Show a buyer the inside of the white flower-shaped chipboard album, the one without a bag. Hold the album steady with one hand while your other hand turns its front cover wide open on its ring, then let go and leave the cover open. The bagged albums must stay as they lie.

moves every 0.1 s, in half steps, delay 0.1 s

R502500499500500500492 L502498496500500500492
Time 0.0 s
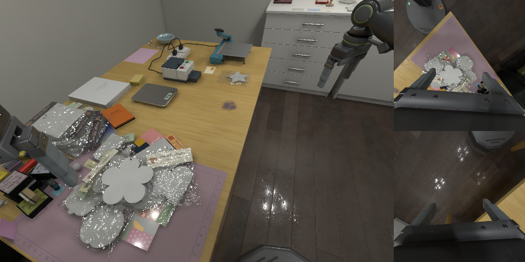C547 R619598394500600500408500461110e649562330 L442556275500600500408500462110e434483204

R488500497501500504500 L504502499502500496500
R465502496500502510477 L508510507507498490476
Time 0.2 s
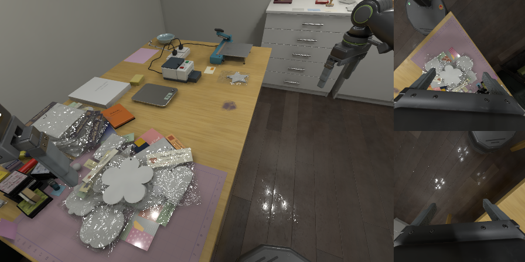C547 R619598394500600500408500461110e649562330 L442556275501600500408501462110e434484204

R439506495499504516500 L511520514513496480500
R417506492498506521460 L513528520518494474460
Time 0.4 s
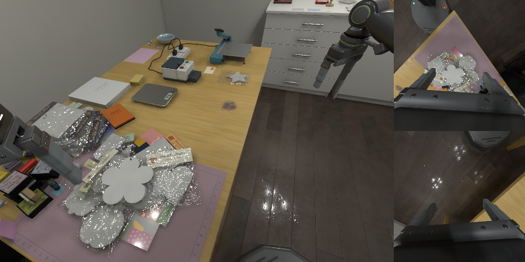C547 R611599394493600500407494463100e645563330 L443558277508600505409510460099e434488203

R399502488498506524469 L515534526521490472469
R386498484496506528465 L517534533525488469464
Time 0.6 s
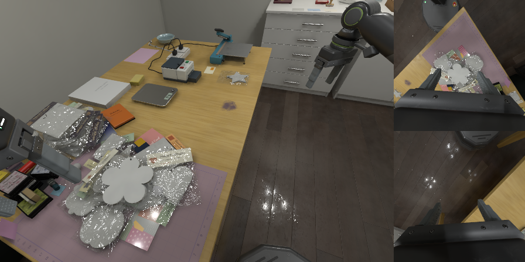C547 R600600393484599499407485465071e640565330 L445562280519597513412523459070e435494201

R383494482495506531500 L515534536529488469500
R384488481495506531476 L510534537529486469472
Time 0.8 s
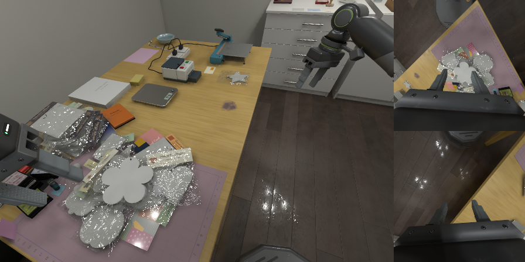C547 R587599391473596498409474468051e633567329 L446566285530592524418538458048e436502199

R385482478493508530500 L507534537529484471500
R384478474490508530479 L505534536530482473475
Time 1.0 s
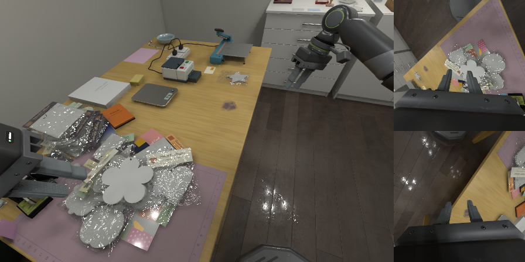C547 R577598389465594497411466470033e630567329 L446569288537587533423548458028e437506199

R387474472490506530500 L501536532530480473500
R389470470491506529495 L497538530529478476487
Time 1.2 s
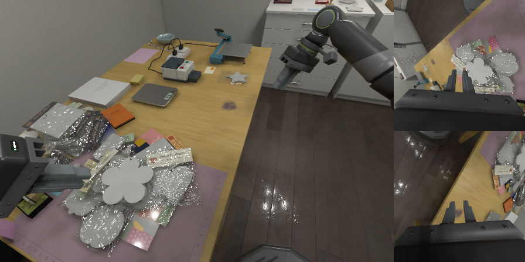C547 R561595386453588493416453475016e620568327 L446575293544576548435564459008e442519197

R392464468489506528500 L494540529528474477500
R394458464487504530500 L492544526526472478500
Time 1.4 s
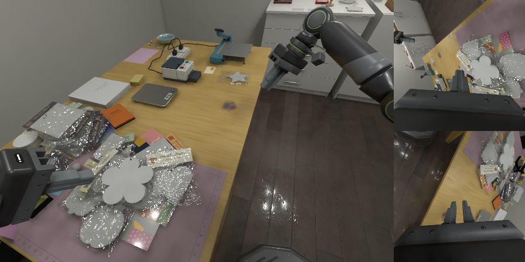C547 R548591382444582491420443479014e613568326 L445579296545566560445574461000e446528196

R395454463487504530500 L488550521526470481500
R399452461486504528500 L486554518524466482500
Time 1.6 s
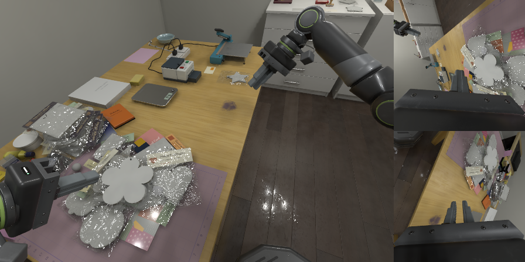C547 R536586378435575488427434484014e607568324 L444585299543556571455581463000e451536195

R407450462486504525500 L487556512520466483500
R422452466487502522500 L489554506516470485500
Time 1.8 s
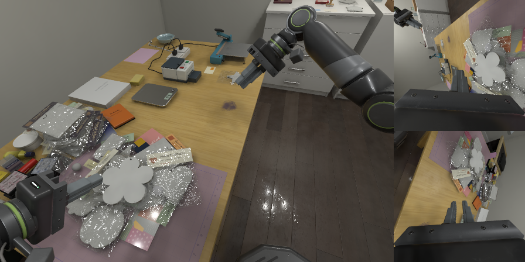C547 R525581374428568485433426488014e601568322 L442591301536547580466587464000e456544195

R437458469487502517500 L494548502512474489500
R452466476490502513500 L497540500507478492500
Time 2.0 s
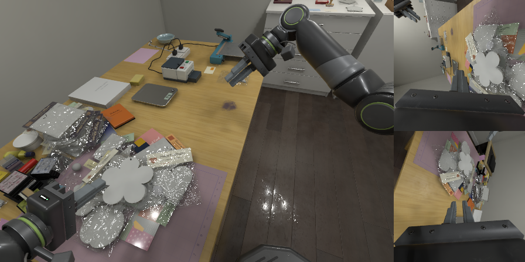C547 R518576371423562483438422493014e596567321 L441597301530541586474590466000e461549195

R467474482493500510500 L499530498505484494500
R479482485496500508500 L499520498504490495500
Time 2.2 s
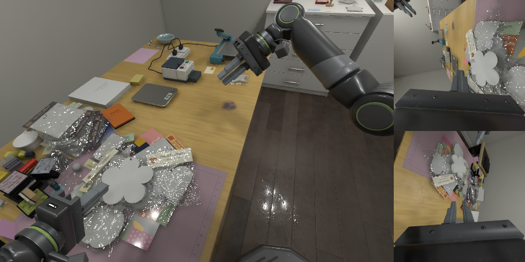C547 R514574369421559481441419495014e594566321 L440601301526539589478592466000e464552196

R488488491 L499510498502494499500
R498496497500500503500
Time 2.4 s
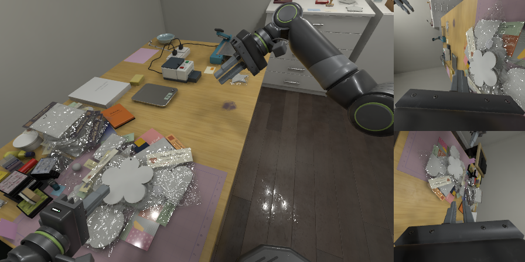C547 R512573368420557481443418496014e593566320 L440602301524538589480592466000e465553196

hold
L504498499
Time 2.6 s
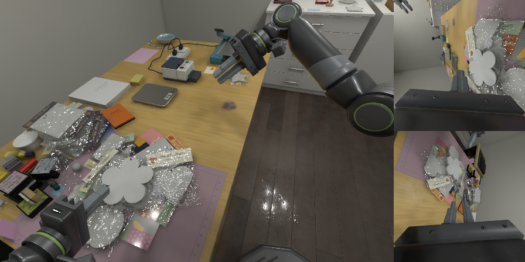C547 R512572368420556480443418496014e593566320 L440603301523538590480592466000e466553196

R504498499
hold
hold
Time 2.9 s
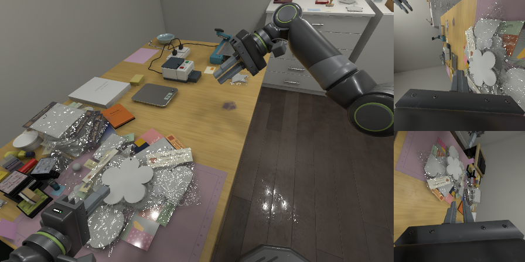C547 R512572368420556480443418496014e593566320 L440603301523538589480592466000e466553196

R506496498 L503496498
L505494496
hold
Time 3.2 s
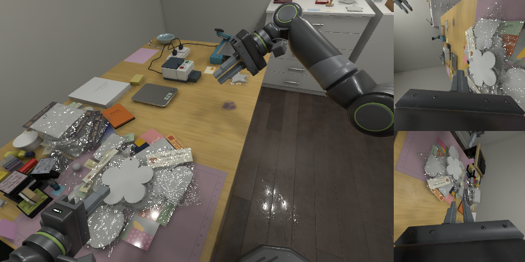C547 R512572368420556481443418496014e593566320 L440602301523538589480592466000e466553195

hold
L503498500
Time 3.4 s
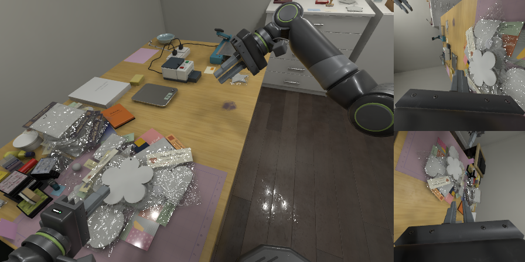C547 R512572368420556481443418496014e593566320 L440602301523538589480592466000e466553195

R503500498
R503506498e498506501 L503506500e499510506
R503518498e498518501 L502518499e498522504
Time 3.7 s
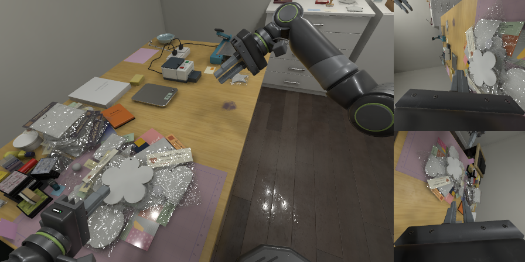C547 R512572368420556481443418496014e593567320 L440602301523538589480592466000e466554196

R502530499e498532504 L502530499e500534503
R502542499e500540503 L502540499e501544504
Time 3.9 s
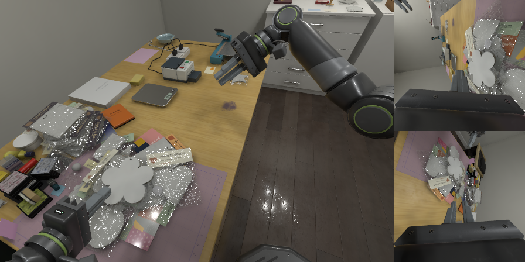C547 R512575368420556481443418496014e593570320 L440605301523538589480592466000e466557196

R502550499e500542500 L502550499e503550508
R504548499e500540500 L504550499e503550508
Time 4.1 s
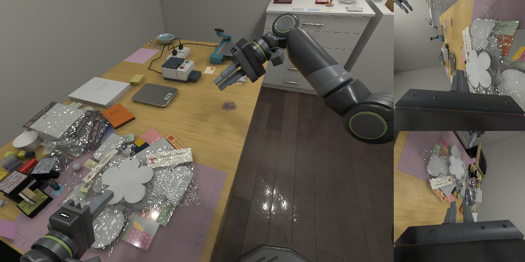C547 R512581368420556480443418496014e593575320 L440611301523538589480592466000e466563196

R504542499e500540503 L504542499e501544504
R503538498e498540504 L502536499e497542502
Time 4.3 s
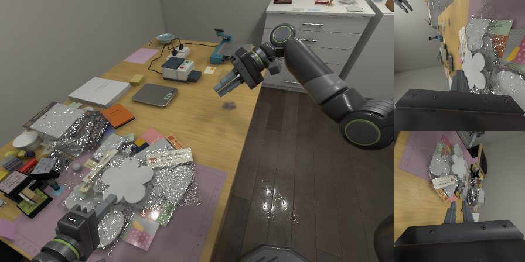C547 R512585368420556480443418496014e593578319 L440615301524538589480592466000e466565196

R503540498e497540502 L500540497e498544504
R502540499e498538504 L502540499e500542503
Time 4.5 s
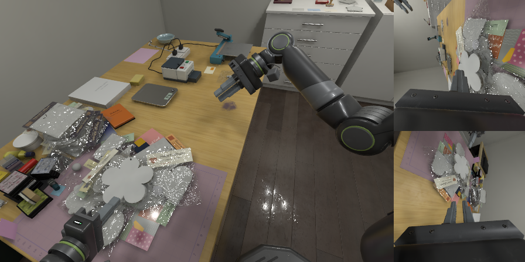C547 R512591368420556480443418496014e593585319 L440621301523538589480592466000e466572196

R502540499e500538503 L503538500e501542504
R504536499e498538504 L503536500e500540503
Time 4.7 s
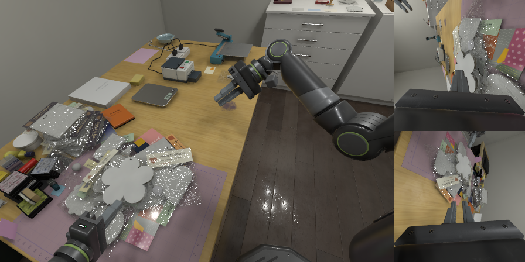C547 R512594368420556480443418496014e593587319 L440624301523538589480592466000e466574196

R504536499e500538503 L503536498e498540501
R502538499e498538504 L503538498e500540503
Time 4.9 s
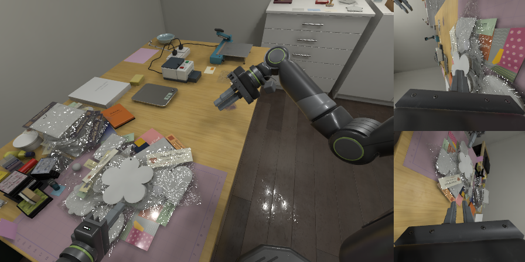C547 R513600368420556481443418496014e593594319 L440630301523538589480592466000e466581196

R502534499e498538504 L502534499e497538502
R502522499e496534505 L502522499e493532498
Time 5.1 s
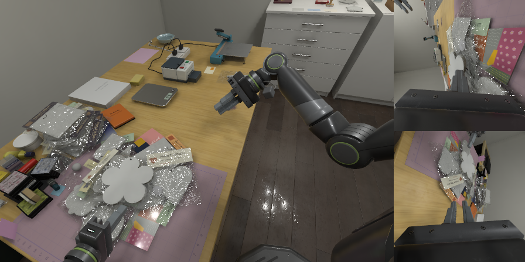C547 R512604368420556480443418496014e593598320 L440634301523538589480592466000e466585196

R503508498 L502508499
R503500498
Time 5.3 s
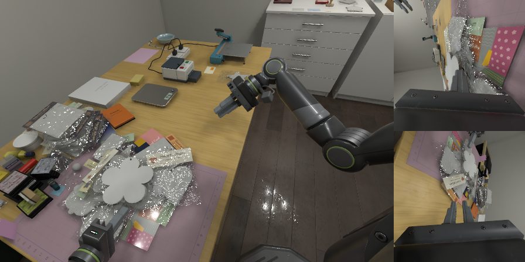C547 R512606368420556480443418496014e593600320 L440636301523538589480592466000e466587196

hold
hold
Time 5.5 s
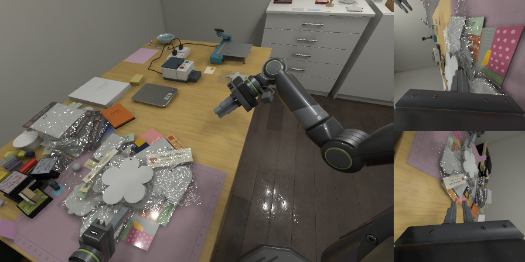C547 R512606368420556481443418496014e593600320 L440636301523538589480592466000e466587195

hold
L502506506
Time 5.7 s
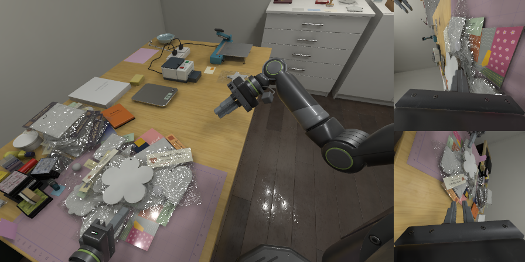C547 R512606368420556481443418496014e593600320 L440636301523538589480592466000e466587196

L501514512
L501516514
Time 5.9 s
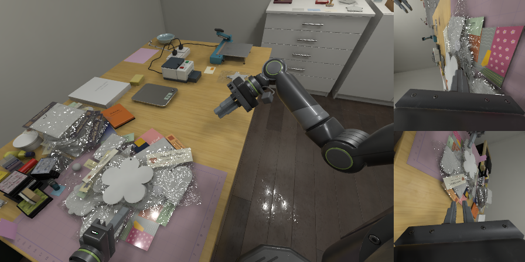C547 R512606368420556481443418496014e593600320 L440637301523538589480592466000e466588196

L501514514
L502510513
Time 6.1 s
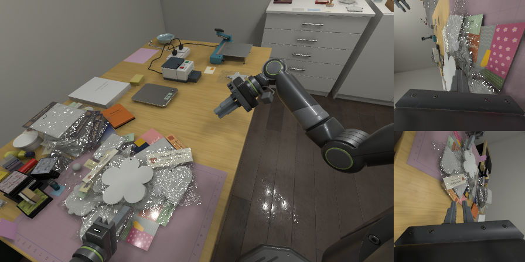C547 R512606368420556481443418496014e593600320 L440639303524538589480592466000e467590200

L503504508
hold
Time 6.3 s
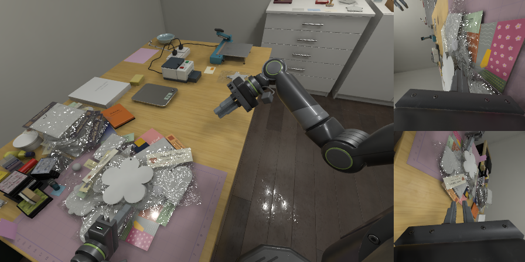C547 R512606368420556481443418496014e593600320 L440640305524538589480592466000e467591200

L503498500
hold
hold
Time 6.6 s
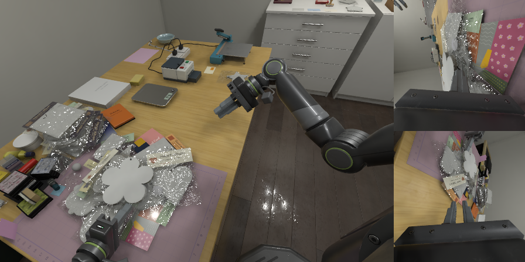C547 R512606368420556481443418496014e593600320 L440641305523538589480592466000e467591201

L503498500
L502496503
L504496505
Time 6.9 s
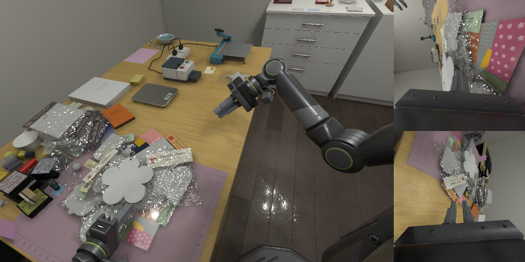C547 R512606368420556481443418496014e593600320 L440641305523538589480592466000e467592201

hold
L504498502
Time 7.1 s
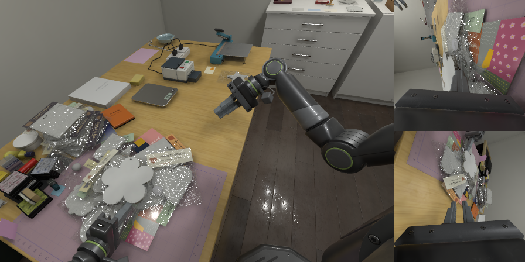C547 R512606368420556481443418496014e593600320 L440640306524538589480592466000e467592201

hold
hold
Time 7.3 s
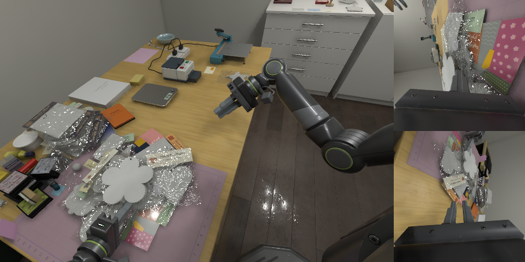C547 R512606367420556481443418496014e593600320 L441640306524538589480592466000e467592201

L503496500
L503494500
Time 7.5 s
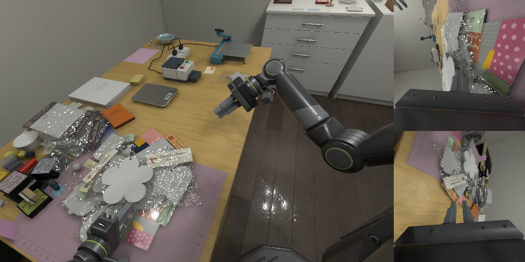C547 R512606368420556481443418496014e593600320 L441640306524538589480592466000e467592202

L503492500
L503490500
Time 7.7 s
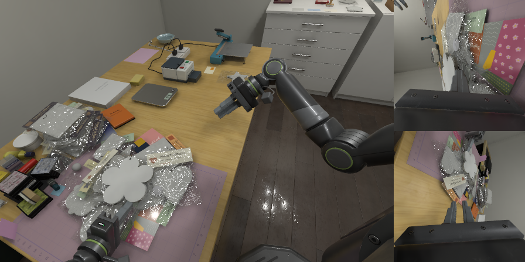C547 R512606368420556481443418496014e593600320 L441640306524538589480592466000e467592201

L503490500
L503492500
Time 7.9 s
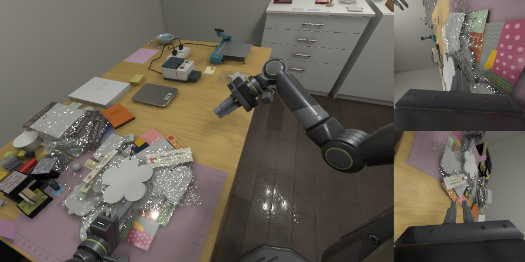C547 R512606368420556481443418496014e593600320 L441639307524538589480592466000e467591201

L503492500
L503492500
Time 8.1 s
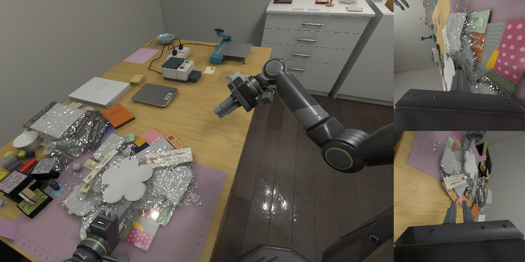C547 R512606368420556481443418496014e593600320 L441638307523538589480592466000e467591201

L504492502
L505494504
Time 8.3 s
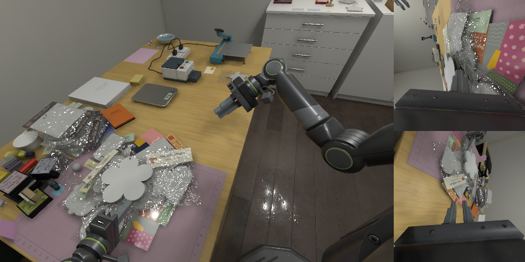C547 R512606368420556481443418496014e593600320 L441638307523538589480592466000e466591201

L504496505
hold
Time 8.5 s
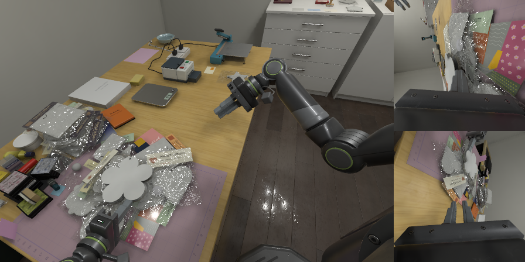C547 R512606368420556481443418496014e593600320 L441637307523538589480592466000e466591201

hold
hold
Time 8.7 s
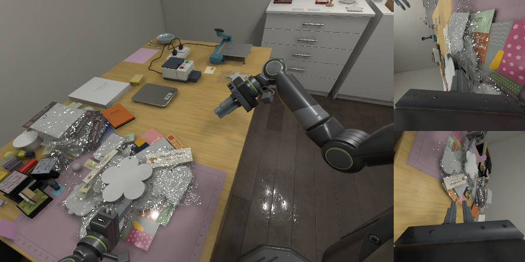C547 R512606368420556481443418496014e593600320 L441637308523538589480592466000e466591201

hold
L503496500502500499523
hold
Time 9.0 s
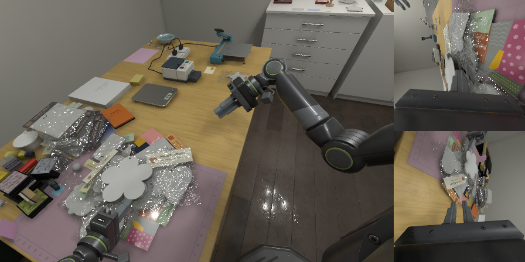C547 R512606368420556481443418496014e593600320 L441637308524538589480592466000e466591201

L503498498
hold
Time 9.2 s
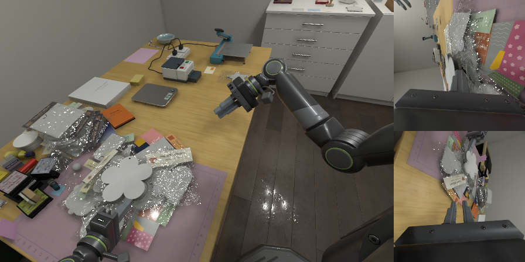C547 R512606368420556481443418496014e593600320 L441637308524537590480592467000e466591201

hold
hold
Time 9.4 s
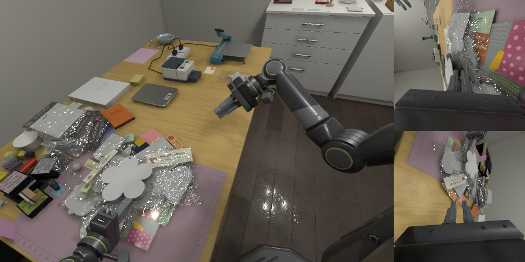C547 R512606368420556481443418496014e593600320 L441637308524537590480592467013e466591201

L503498500500498500500
L504502502502494496500
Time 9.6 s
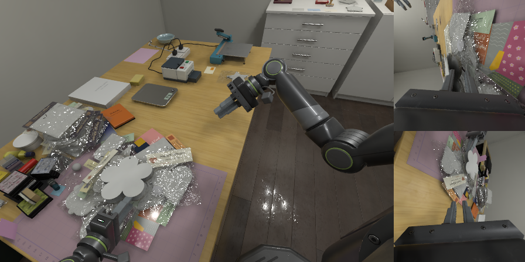C547 R512606368420556481443418496014e593600320 L441637308524537590481592467023e467591201

L504504502504492492500
L505504506505494494500
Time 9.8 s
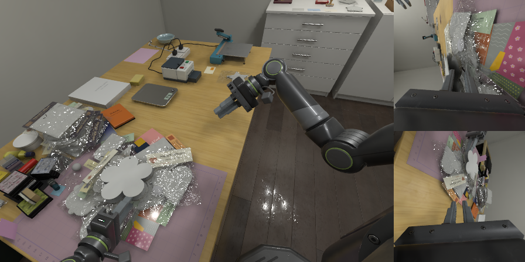C547 R512606368420556481443418496014e593600320 L442638308522536591483593467023e468592201

L506502511506498498500
L505502514504500499500
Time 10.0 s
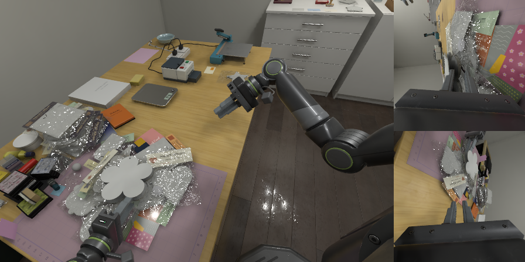C547 R512606368420556481443418496014e593600320 L442638309521534592486594468023e468593201

L506502515504502499500
L507502517
